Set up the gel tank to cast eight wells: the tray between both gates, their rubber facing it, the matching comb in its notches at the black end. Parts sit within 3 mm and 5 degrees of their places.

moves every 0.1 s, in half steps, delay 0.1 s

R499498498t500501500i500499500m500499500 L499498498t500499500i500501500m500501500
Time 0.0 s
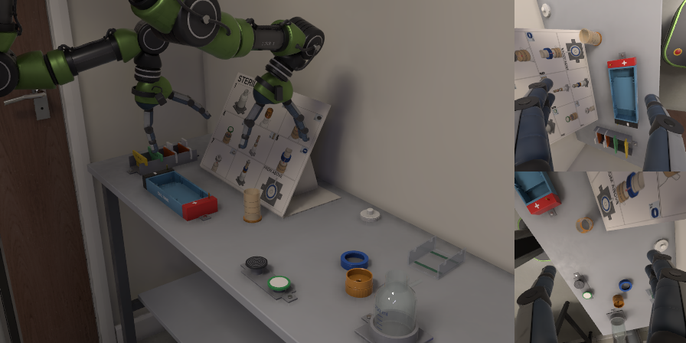C523 R504627593500600500595500531126t500425646i512574647m488574647e464547539 L447627612546588514416548473126t500575645i512426647m488426647e355580582

R511500493503500497500t500509500i500491500m500491500 Lt500491500i500509500m500509500
R530506484509498492500t500508502i500498501m500498501 Lt500488500i500512500m500512500
R557514465517496486500t500514504i500490503m500490503 Lt500489500i500511500m500511500
R583520448525492478500t500503499i500497499m500497499 Lt500489500i500511500m500511500
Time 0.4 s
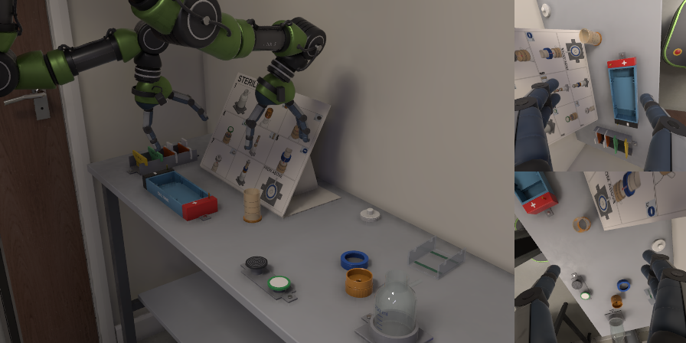C523 R507627593502600502595498531119t500432647i512569647m488569647e464548538 L447627613546588514416548473113t500566646i512436647m488436647e355580582

R601520428528490471500t500500498 L511500505503492497500t500489500i500511500m500511500
R612514419529488467500t500497497i500501498m500501498 L528500519504478493500t500489500i500511500m500511500
R614506407527486464500t500501499i500498499m500498499 L553498539506460487500t500489500i500511500m500511500
R610500398524484461500t500511502i500492502m500492502 L574496560508440481500t500489500i500511500m500511500
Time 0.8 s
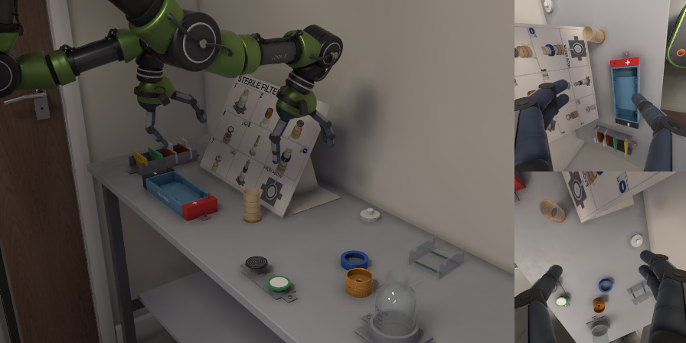C523 R522630583515597517592480534113t500435646i512565647m488565647e464555528 L450627614546587518419550469088t500553646i512448647m488448647e356580583

R604496389520482460500t500502500i500497500m500497500 L587492572507424477500t500489500i500511500m500511500
R595492385517482459500t500509501i500494501m500494501 L589488579506414475500t500489500i500512500m500512500
R589488379512480460500t500496499i500502499m500502499 L583486579504408474500t500489500i500512500m500512500
R580486374506478460500 L572486578500408473500t500488500i500512500m500512500
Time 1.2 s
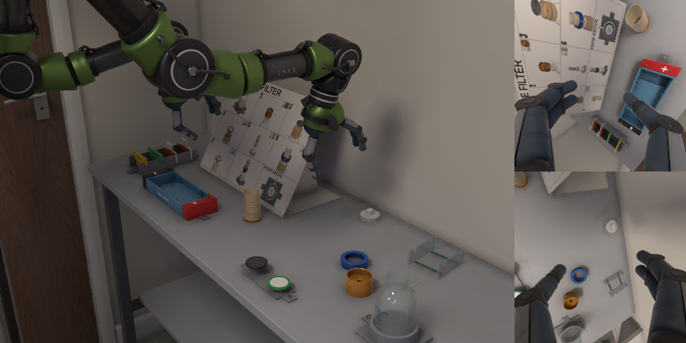C523 R539630567532590530582458539100t500442647i512559648m488559648e462564515 L463626626545581539443559443063t500541646i512461647m488461647e365582586

R570484366501476461500 L563488575495408474500t500488500i500512500m500512500
R561484362497474461500 L553488573493408475500t500487500i500513500m500513500
R553484359493472462500 L546490568489408476500t500488500i500512500m500512500
R549482360486470464500 L540490562486408477500t500491497i500507498m500507498
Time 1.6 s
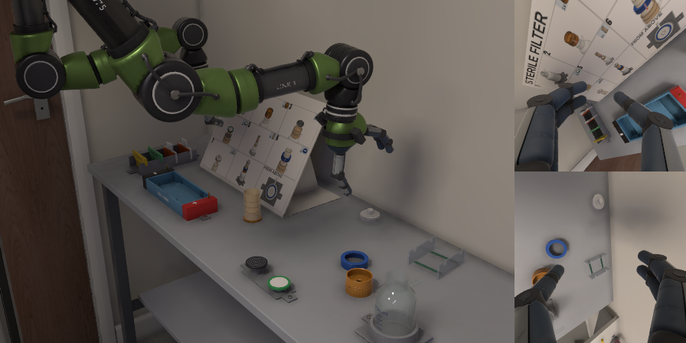C523 R551628547545581537566442548107t500437646i512561647m488561647e457570504 L473624638531576557485563424034t500526646i512475647m488475647e377583589

R541484358480468469500 L531490555482408476500t500496500i500504500m500504500
R533488355475468472500 L527490550480408477500t500493497i500506498m500506498
R526496351471466477500 L520492544478408477500t500486495i500511497m500511497
R522502350468464482500 L517492541475410478500t500498500i500502500m500502500
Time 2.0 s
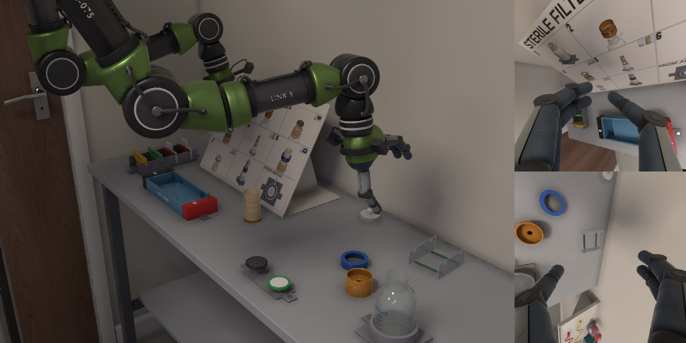C523 R558626525552577538546438564107t500437646i512561647m488561647e453573495 L478623647511579560531554422019t500518644i512482646m488482646e386583593

R518510351464460489500 L512494535471410479500t500495499i500505499m500505499
R513518352459458496500 L512494531469412478500t500508504i500495502m500495502
R509526352457458504500 L510494528467412478500
R505530353455456509500 L511494526467412478500
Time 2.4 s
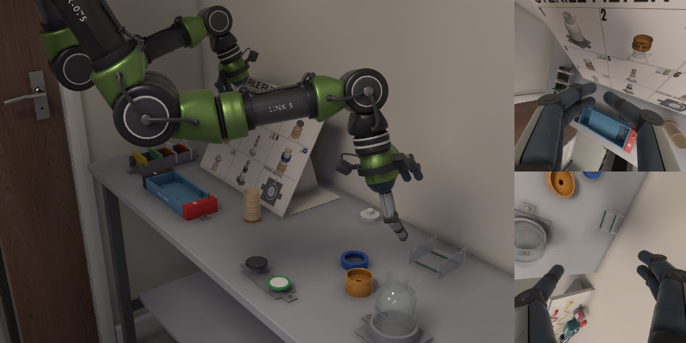C523 R561628499548581533524452584107t500437646i512561647m488561647e453574488 L480622653492589546574536444015t500517645i512484646m488484646e395581598

R500534356456456516500 L511492524465414479500i500497501m500497501
R495536358454454520500 L514490523463414478500
R490536359455454526500 L516488522461416478500t500501500
R485534357455452530500 L518486522461420478500
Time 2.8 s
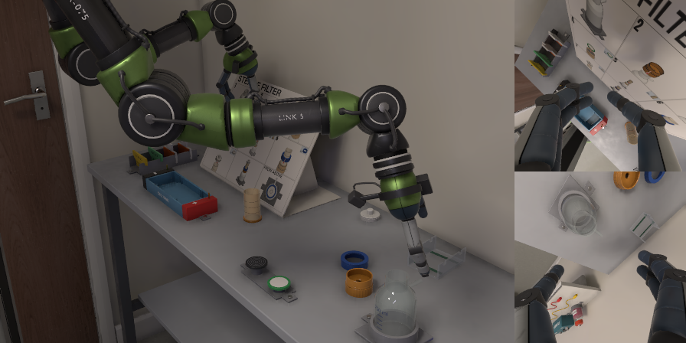C523 R561634477532592523505475597107t500437646i512561647m488561647e457572484 L482621656487597522596518479020t500519646i512482647m488482647e400580603

R480530358458454535500 L520486518465430479500
R475526361461454538500 L518486516472444483500
R476516378466460536500 L514490510481462488500
R478508401472468529500 L507492506490478493500
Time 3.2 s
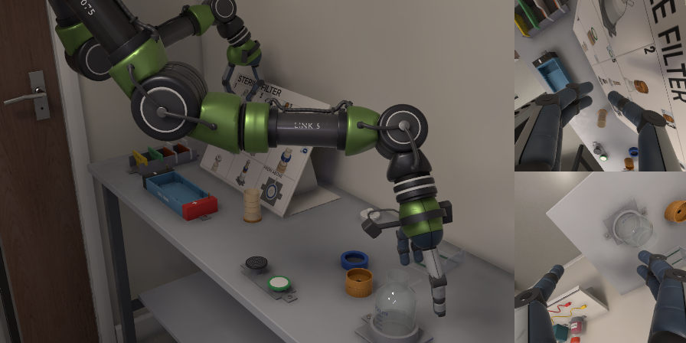C523 R558639455510599508483494598107t500437646i512561647m488561647e464567478 L485620658492600502599508510021t500520646i512482647m488482647e402579607

R481502432481480521500
L498498501
hold
R497498497498498501500
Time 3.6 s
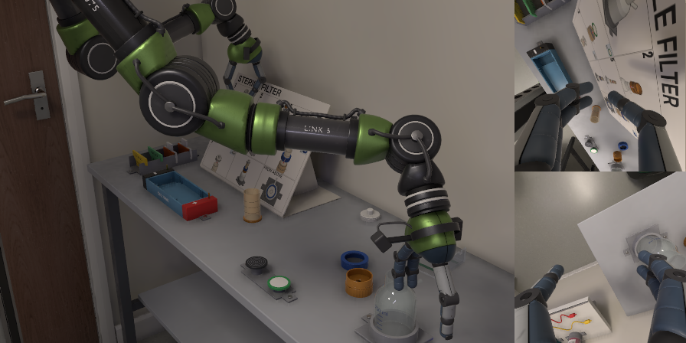C523 R555639446500600501475500597107t500437646i512561647m488561647e467566476 L486619658494600499599506514021t500520646i512482647m488482647e403578607

R498498499
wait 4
R496496501 L496498499
hold
hold
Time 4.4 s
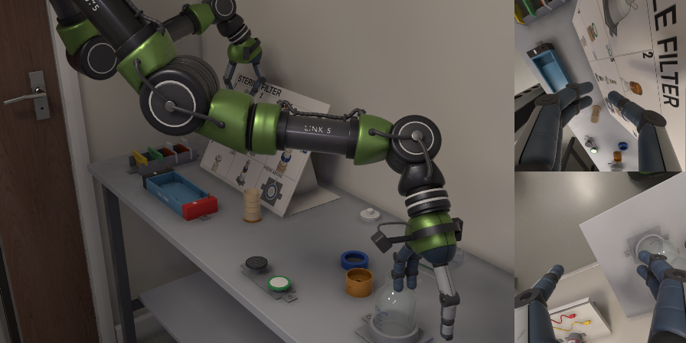C523 R555639446500600500475500597107t500437646i512561647m488561647e467566476 L486619658494600500599506514021t500520646i512482647m488482647e402578607

L496498501
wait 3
B500500501
B502500509
B506500524
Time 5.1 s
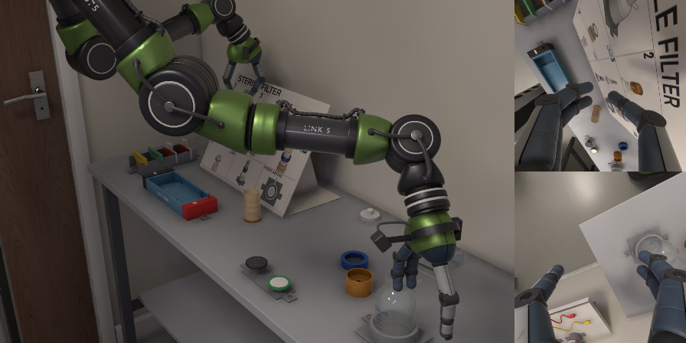C523 R555639447500600500474500597107t500437646i512561647m488561647e467566477 L485619659494600499599506514021t500520646i512482647m488482647e402578607

B511500540
B514499554
B517500564
B518500572
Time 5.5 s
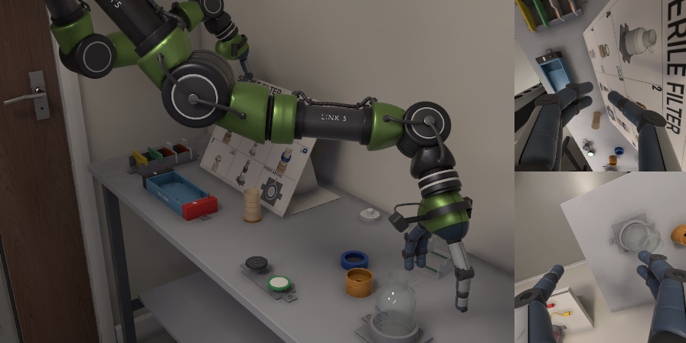C523 R566639466500600500465500594107t500437646i512561647m488561647e476565487 L475619670494600499597506524021t500520646i512482647m488482647e398578610

B519500574
B518500573
B517500567
B515500558
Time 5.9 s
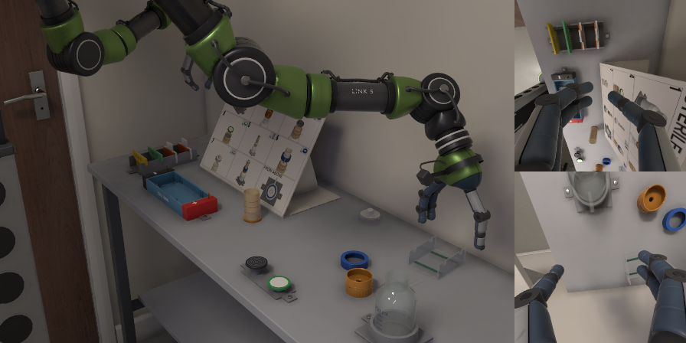C523 R584639510500600500446500584107t500437646i512561647m488561647e490566511 L452619690494600497590507543021t500520646i512482647m488482647e388579616

B512500546
B508500531
B503500515
hold
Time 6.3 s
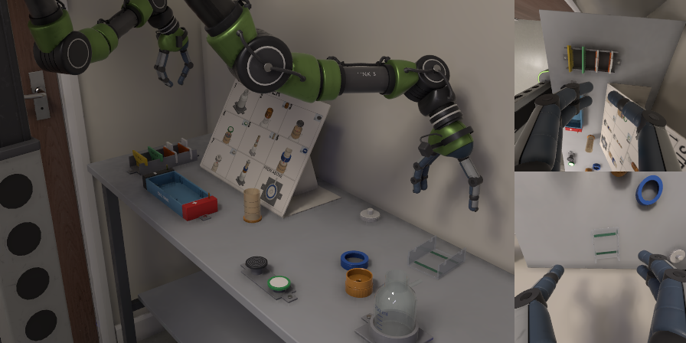C523 R589639541500600499435501576107t500437646i512561647m488561647e496566529 L433619702495600496583507556021t500520646i512482647m488482647e381579618

hold
hold
hold
hold
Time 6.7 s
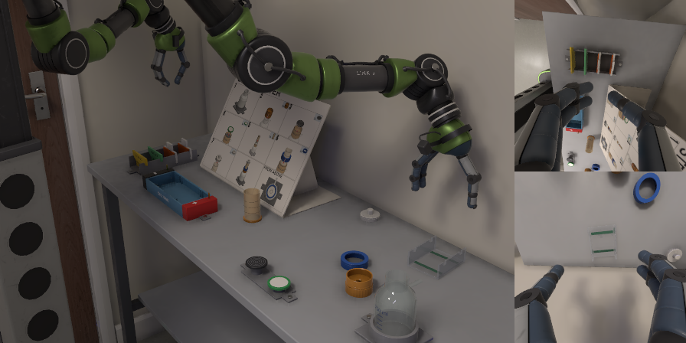C523 R589639541500600500435500576107t500437646i512561647m488561647e496566529 L433619701495600497583506556021t500520646i512482647m488482647e381579618

hold
hold
L497498497
hold
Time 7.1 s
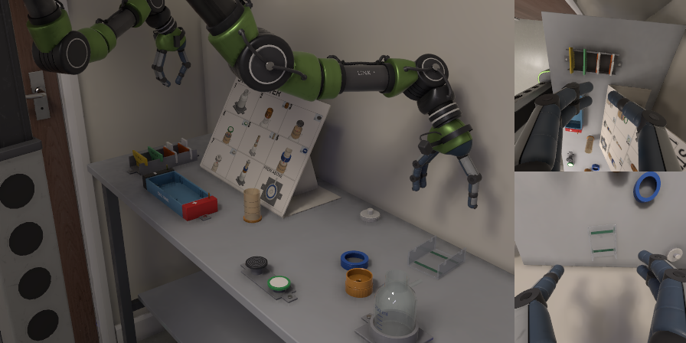C523 R589639541500600500435500576107t500437646i512561647m488561647e496566529 L433619701494600497583507556021t500520646i512482647m488482647e381578618

hold
hold
R498498499
hold
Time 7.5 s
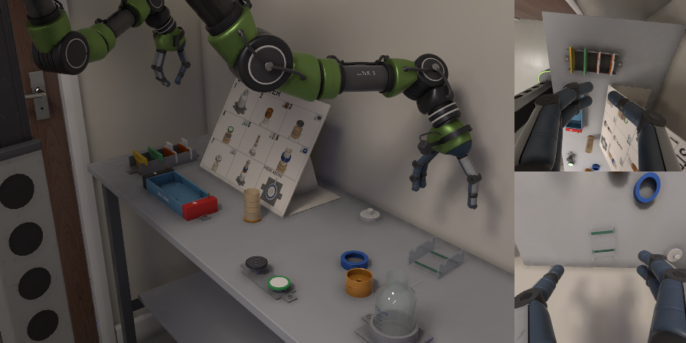C523 R589639541500600500435500576107t500437646i512561647m488561647e496566529 L433619701494600497583506556021t500520646i512482647m488482647e381579618

hold
R496506499e504504501 L496506499e501506502
R496520499e504518501 L496520499e501520502
R498538499e506534502 L496540499e501538502
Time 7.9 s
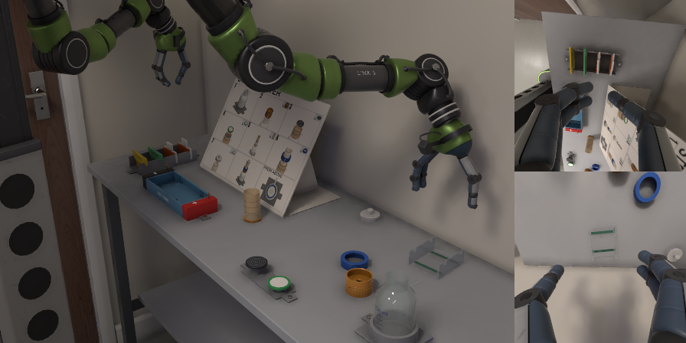C523 R589639541500600500435500576107t500437646i512561647m488561647e496566529 L433619701494600497583506556021t500520646i512482647m488482647e381579618

R498556499e506546502 L498558499e501550502
R500564500e508552502 L500566500e502556501
R498566499e506554502 L500566500e502558501
R498560499e504556501 L499560498e501558502
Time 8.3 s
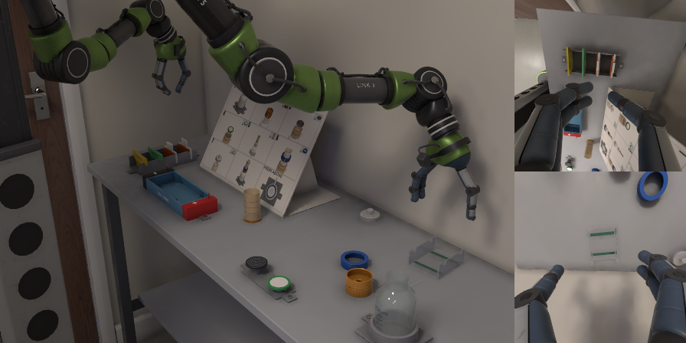C523 R589647541500600500435500576107t500437646i512561647m488561647e497572529 L433627701494600497583507556021t500520646i512482647m488482647e381585618

R496556499e504556501 L499556498e501558502
R496556499e504556501 L496556499e501558502
R496556499e504556501 L498556499e501558502
R498552499e502556501 L498552499e503558505
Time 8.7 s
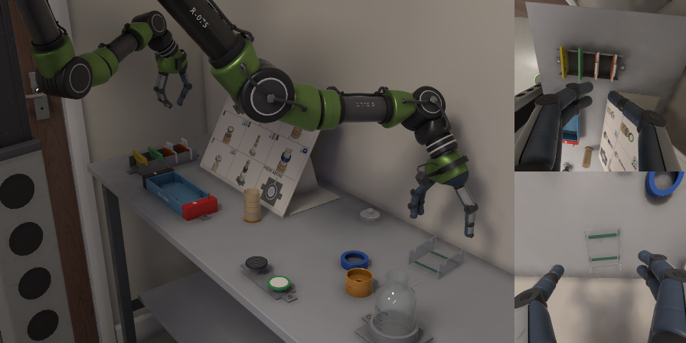C523 R589658541500600500435500576107t500437646i512561647m488561647e497583529 L433638701494600497583506556021t500520646i512482647m488482647e381596618

R498538499e500554500 L498540499e503552505
R498522499
hold
hold
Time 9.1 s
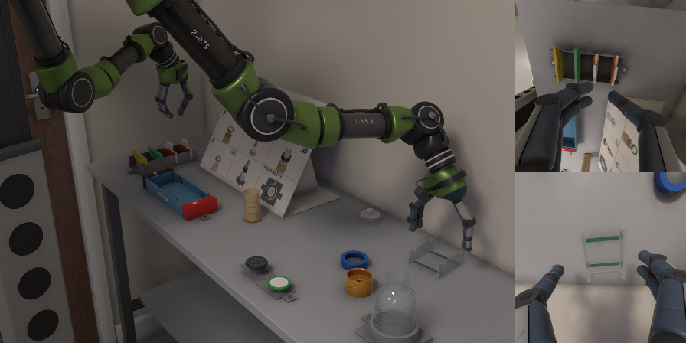C523 R589664541500600500435500576107t500437646i512561647m488561647e496590529 L433644701494600497583506556021t500520646i512482647m488482647e381603618

hold
R496510505i500499500m500499500
R496522513500498500500t500504500i500496500m500496500
R495540515
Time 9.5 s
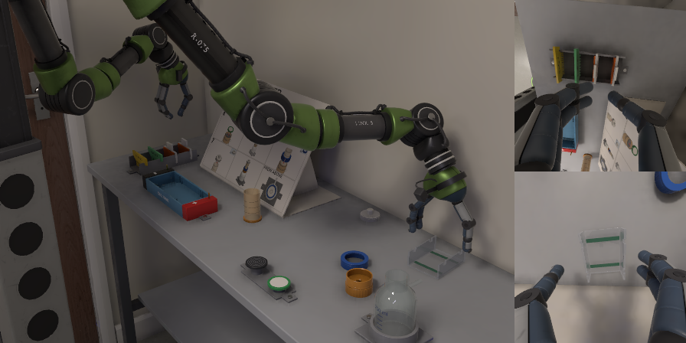C523 R589664541500600500435500576107t500437646i512561647m488561647e496590529 L433644701494600497583506556021t500520646i512482647m488482647e381603618

R497550511i500496500m500496500
R496548505t500504500i500496500m500496500
R496538501i500498500m500498500
Rt500511501i500492501m500492501
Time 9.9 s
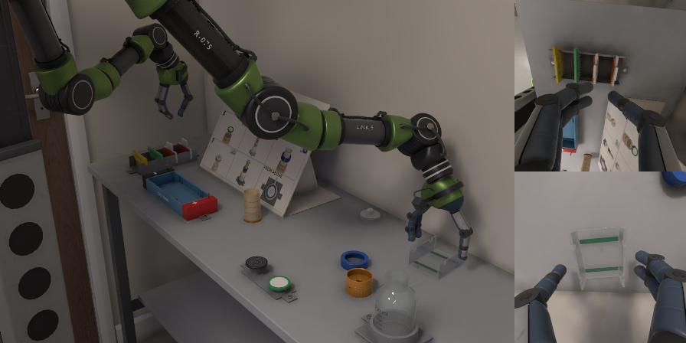C523 R589672543500600500434500575097t500442646i512556647m488556647e499588531 L433644701494600497583506556021t500520646i512482647m488482647e381603618

Rt500502500i500498500m500498500
Rt500508500i500493500m500493500
R498500499t500496499i500503499m500503499
hold
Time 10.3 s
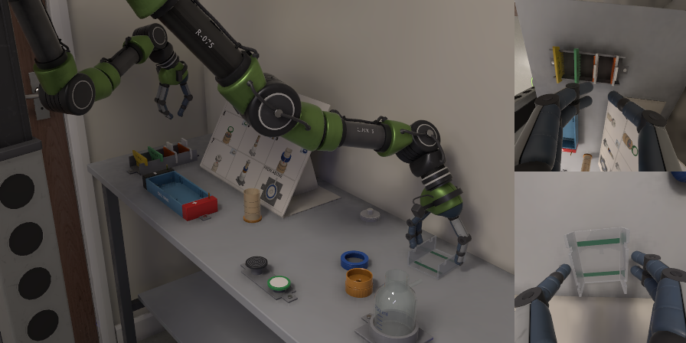C523 R589674543500600500434500575085t500449646i512551647m488551647e500587531 L433644701494600497583506556021t500520646i512482647m488482647e381603618

Ri500504500
Rm500502500
Rt500504500i500495500m500495500 L500502500
R499498498t500505500i500495500 L504516507
R499500498 L510536516
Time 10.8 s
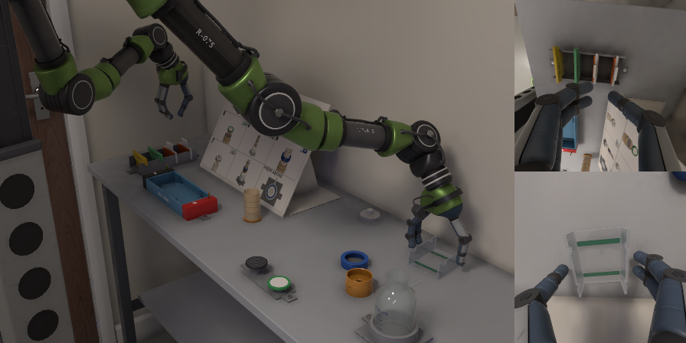C523 R589674543500600500434500575092t500445646i512554647m488554646e500587531 L433644701494600497583506556021t500520646i512482647m488482647e381603618

Rt500505500i500495500m500495500 L520566529
Rt500505500i500495500m500495500 L526590537
Rt500505500i500495500m500495500 L522600532
Rt500505500i500495500m500495500 L515596519
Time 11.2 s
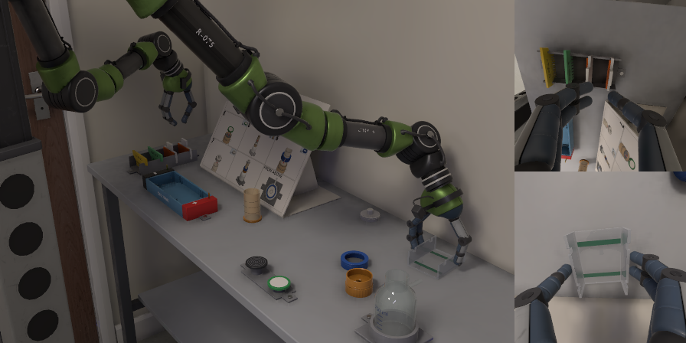C523 R589674543500600500434500575079t500451646i512548647m488548646e500587531 L436652705494600496583507556021t500520646i512482647m488482647e383602621

Rt500501500i500495500m500495500 L504578507
R497494497502500501500t500502500i500499500m500499500 L500554500
R497480497t500506500i500496500m500496500 L496532499
R497462497t500512499i500494500m500493500
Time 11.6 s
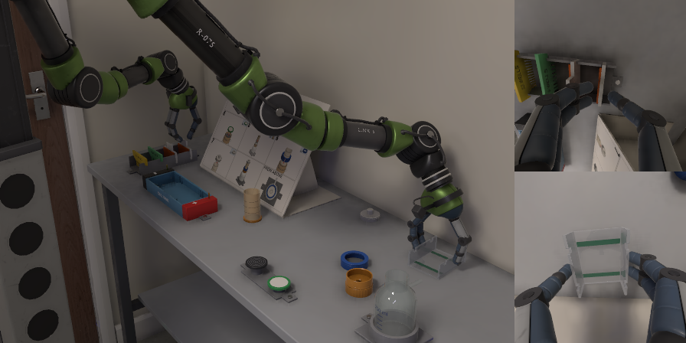C523 R589674543500600500434500575075t500453645i512545647m488545646e500587531 L438666707494600496583507556021t500520646i512482647m488482647e384601624

R494438498t500513499i500492500m500491500
R489422501t500513499i500490500m500490500 L498500499
R468420509
R440432518m500489499
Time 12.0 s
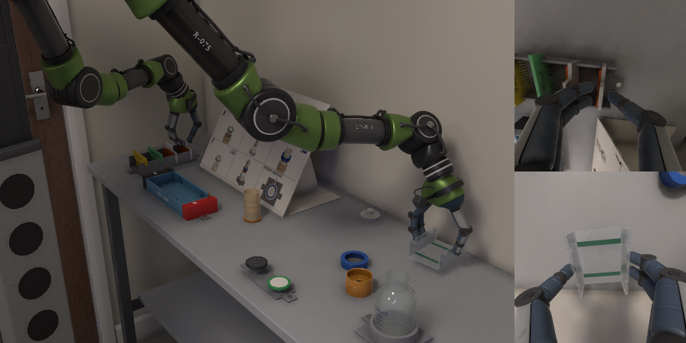C523 R588665543500600501434500575073t500455645i512545647m488545647e495591530 L438667707494600497583507556021t500520646i512482647m488482647e384601624

R407450530
R382466538500502500500
R364476541500508500500
R357482538499516502500
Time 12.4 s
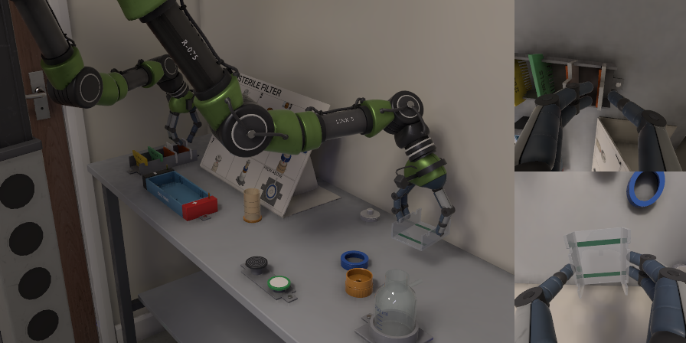C523 R575658548501600500434500575073t500455645i512545647m488545646e480599528 L438667707494600497583507556021t500520646i512482647m488482647e384601624

R354486540499528502500
R352488539500540500500
R355488538504550495500
R355488538509554490500
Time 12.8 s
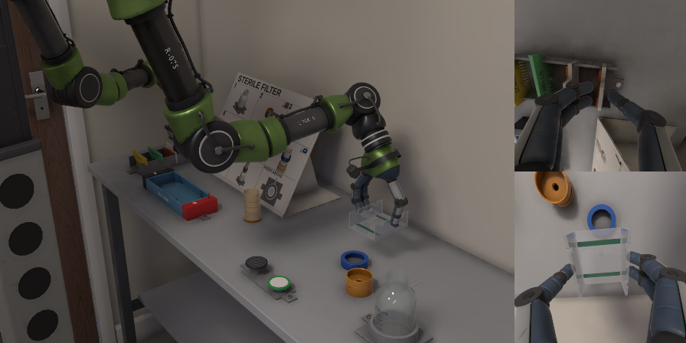C523 R556656553501600500443500582073t500455645i512545647m488545646e469603527 L437667707494600497583506556021t500520646i512482647m488482647e384601624

R352490539519556479500
R349494542530558469500
R346496541539558468500
R346498539547556470500
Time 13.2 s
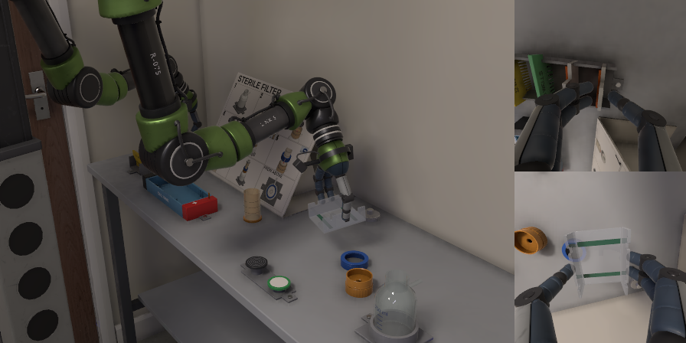C523 R533654560511599507469497595073t500455645i512545647m488545646e453607520 L438667707494600497583507556021t500520646i512482647m488482647e384601624

R347498535548554481500
R352498535548552494500
R354502535546550508500
R356508534542550519500
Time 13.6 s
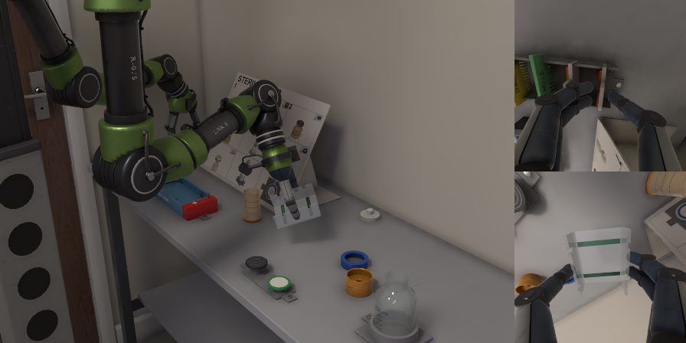C523 R508653568530592526499473596073t500455645i512545647m488545646e435607502 L437667707494600497583506556021t500520646i512482647m488482647e385601624

R358514534539548529500
R359516537535548538500
R364516549531546543500
R370514563525546547500
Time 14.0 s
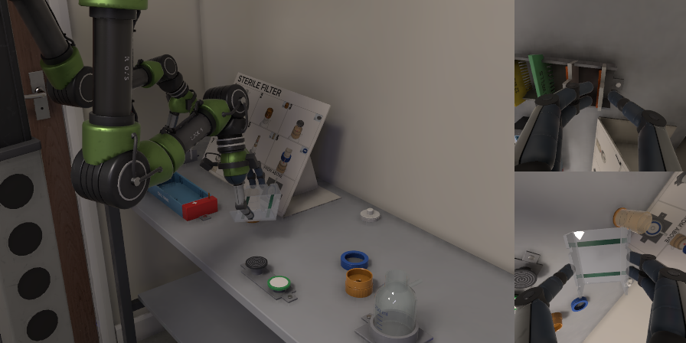C523 R489655573527589536524457587073t500455645i512545647m488545646e433605494 L437667707494600497583506556021t500520646i512482647m488482647e385601624

R380512579521546548500
R389510592514546550500
R399510605506546548500
R408508616501546546500
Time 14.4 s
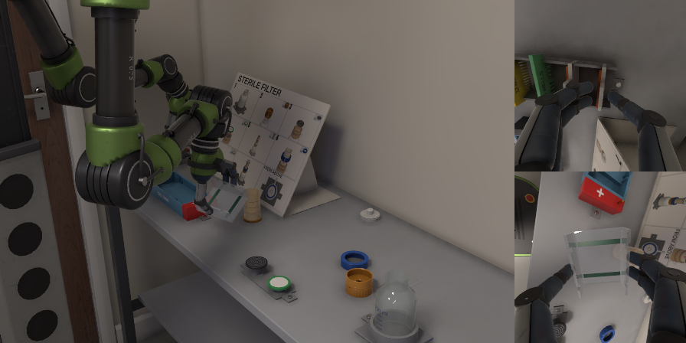C523 R467657586514590542557458570073t500455645i512545647m488545646e438606496 L437667707494600497583506556021t500520646i512482647m488482647e385601624

R418504626492544539500
R424500634486538533500
R427498637480528525500
R427498637473518519500
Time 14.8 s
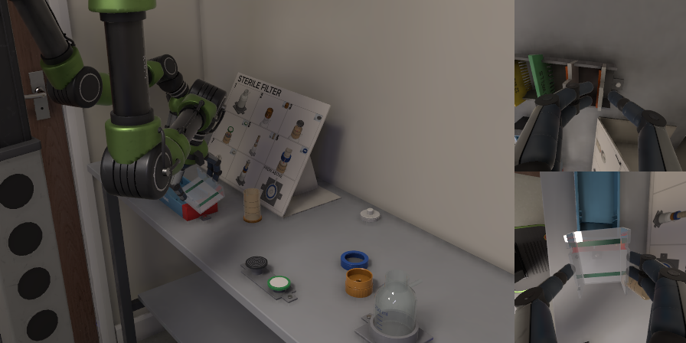C523 R455658605505593536579474556073t500455645i512545647m488545646e444608514 L437667707494600497583506556021t500520646i512482647m488482647e385601624

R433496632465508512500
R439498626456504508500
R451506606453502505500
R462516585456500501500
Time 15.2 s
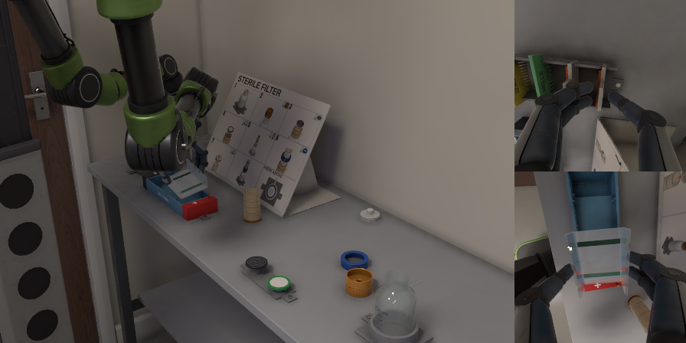C523 R445659625501598517583490555073t500455645i512545647m488545646e448603543 L437667707494600497583506556021t500520646i512482647m488482647e384601624

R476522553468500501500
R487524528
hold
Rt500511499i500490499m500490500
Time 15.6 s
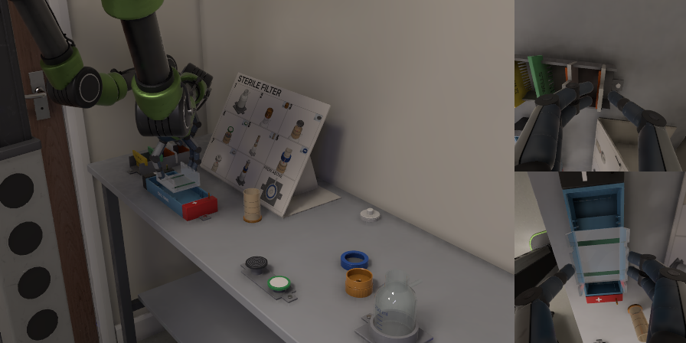C523 R441662634500600501583500556066t500459645i512542647m488542646e448597557 L437668708495600497583506556021t500520646i512482647m488482647e384601624

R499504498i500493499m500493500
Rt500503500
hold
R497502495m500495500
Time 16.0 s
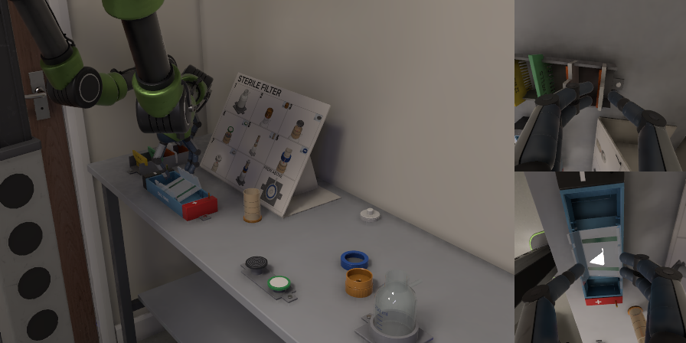C523 R441663634500600500583500556049t500469644i512535646m488535646e448596558 L437667707494600497583506556021t500520646i512482647m488482647e384601624

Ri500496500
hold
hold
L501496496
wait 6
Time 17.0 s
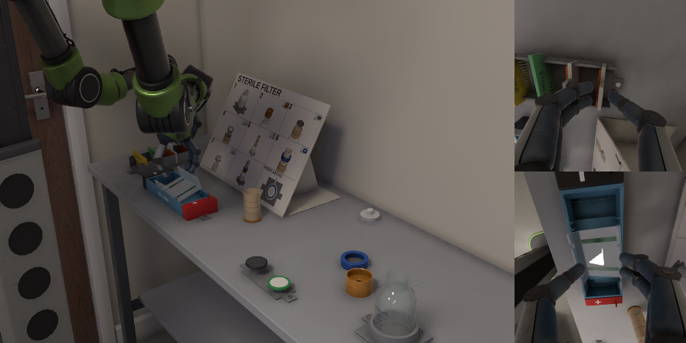C523 R441663634500600500583499556048t500469644i512535646m488535646e448596558 L438667707495600497583506556021t500520646i512482647m488482647e384601624

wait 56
R497500495t500499500i500497499m500496500
Rt500490502i500505501m500505502
R497498497t500477502i500518501m500517502
Rt500472500i500523500m500523500
R501496498t500478499i500520499m500521499
Rm500512499
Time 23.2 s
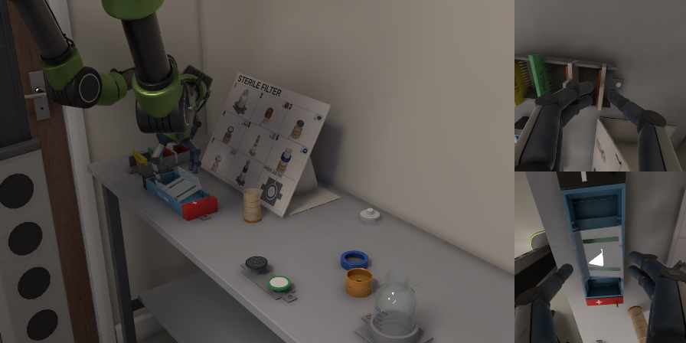C523 R441663634500600500583500556088t500447646i512552647m488552648e448596558 L437667707495600497583506556021t500520646i512482647m488482647e384601624

R503494497
Ri500502500
hold
hold
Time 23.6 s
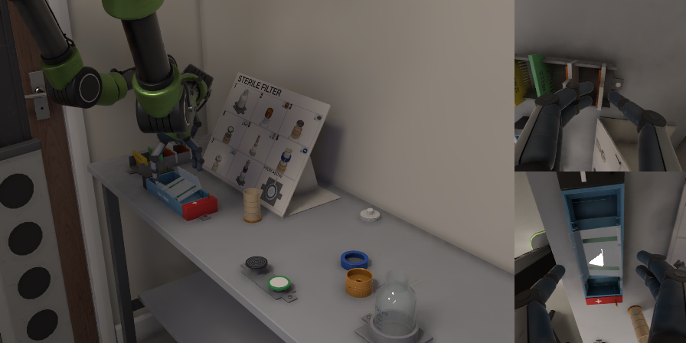C523 R441662634500600500583500556104t500439645i512560647m488560647e448596558 L438667707495600497583506556021t500520646i512482647m488482647e384601624

R499498498
hold
hold
hold
R501498498
R501498496
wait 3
R497500495505498491500t500505500i500496500m500497500
R494502492512496481500i500495500m500496499
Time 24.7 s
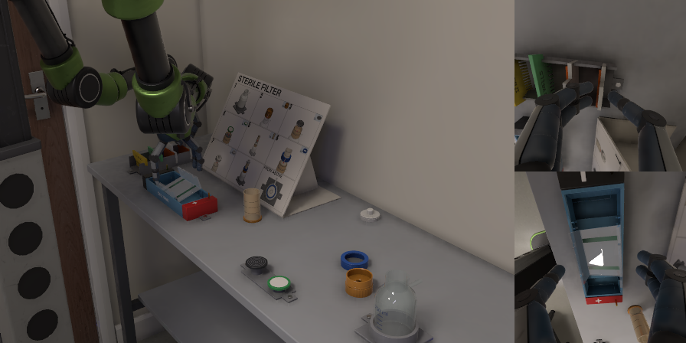C523 R441662634501600500583499556103t500440645i512560647m488560647e448597557 L438667707495600497583506556021t500520646i512482647m488482647e384601624

R490506491519494470500m500496500
R489510488523492465500i500499500m500499500
R491516489520492468500i500499500m500498500
R495522490515494477500
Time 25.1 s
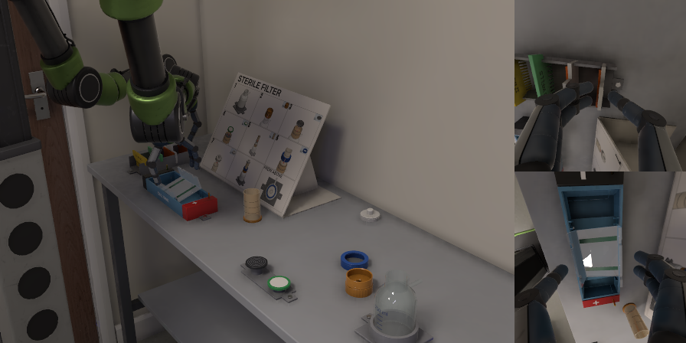C523 R440663633516598511579480558095t500444645i512556647m488557647e444600550 L438667707495600497583506556021t500520646i512482647m488482647e384601624

R499524496
R500522500
hold
R501508498501500498500
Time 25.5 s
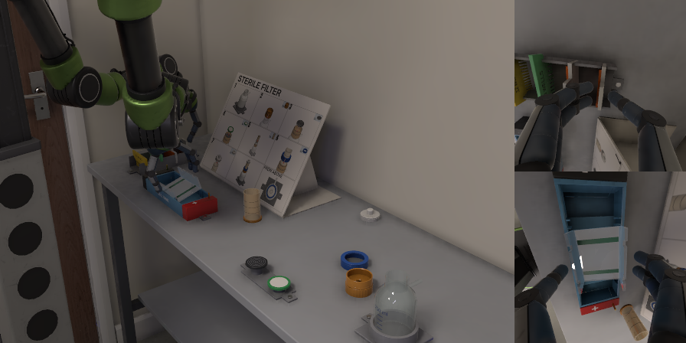C523 R440667633521597515577474558094t500444645i512556646m488555647e443601549 L438667707495600497583506556021t500520646i512482647m488482647e385601624

R501502498
hold
hold
hold
R501498496t500505500i500495500m500496500
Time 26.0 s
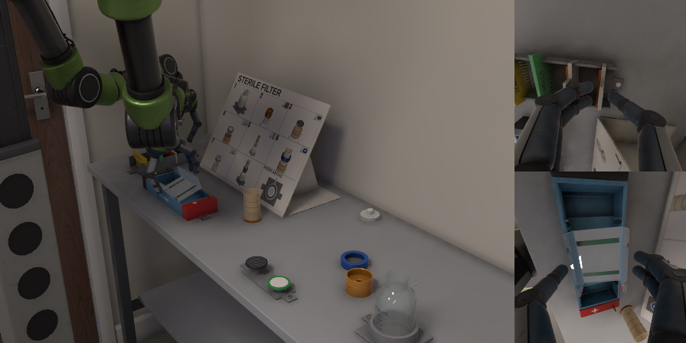C523 R440667633522596515577474558094t500444645i512556646m488555647e443601549 L438667707495600497583506556021t500520646i512482647m488482647e384601624

Rt500506500m500495500
R500500494t500506500i500495500m500495500
Rt500506500i500495500m500495500
R499500496t500506500i500495500m500495500
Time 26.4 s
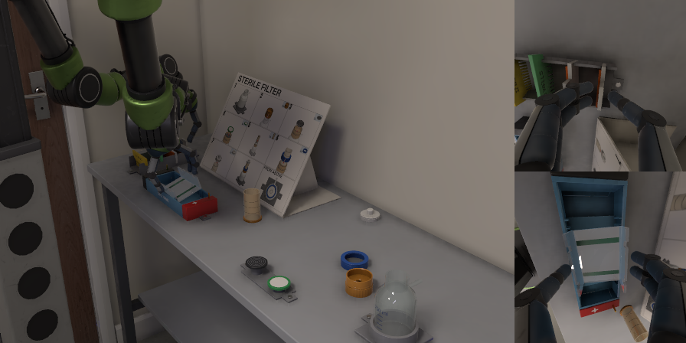C523 R440667633522596515577474558084t500450645i512551646m488550646e443601549 L438667707495600497583506556021t500520646i512482647m488482647e384601624

Rt500506500i500495500m500495500
Rt500506500i500495500m500495500
R501496498t500500501i500495500m500495500
R501488498t500502500i500498500m500498500
R501478496t500507500i500496500m500496500
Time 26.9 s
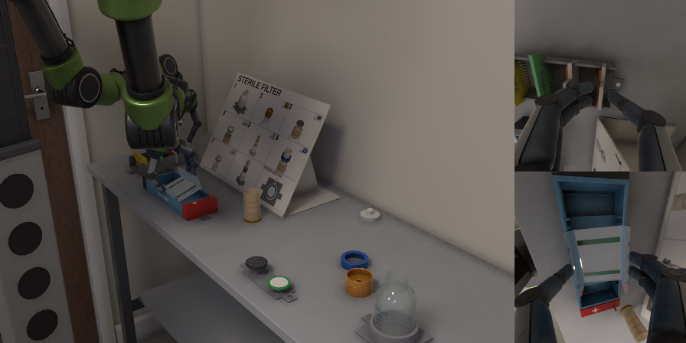C523 R440667633522596515577474558075t500453646i512546646m488546646e443601548 L438667707495600497583506556021t500520646i512482647m488482647e384601624

R501470496t500513499i500494500m500494500
R501466496t500514499i500492500m500492500
R501472496i500491500m500491500
Ri500490500m500490500
